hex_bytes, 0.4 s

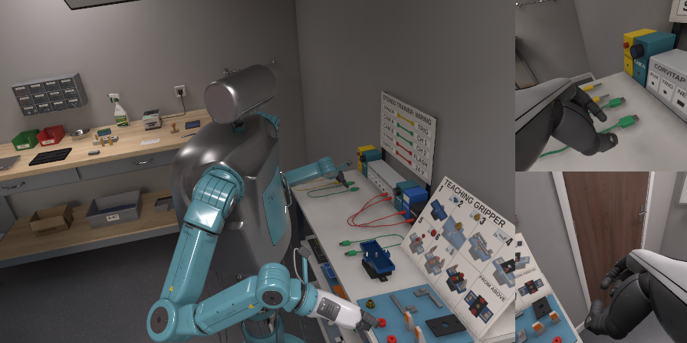R 142 671 583, 54 70 47, 66 0 -75, 12, tips 17 28 106, 18 66 108, 6 43 74. L 288 869 1488, 51 85 8, 16 0 -99, 13, tips 15 -27 124, 15 -66 125, 6 -43 74. Base. Camera 933, -6 45 89, 99 13 0

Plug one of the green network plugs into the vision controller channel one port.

800800800800800800E108008008008008008008008008008D56EB9B87BB7F685DDD4800800800800800800800800800800800800
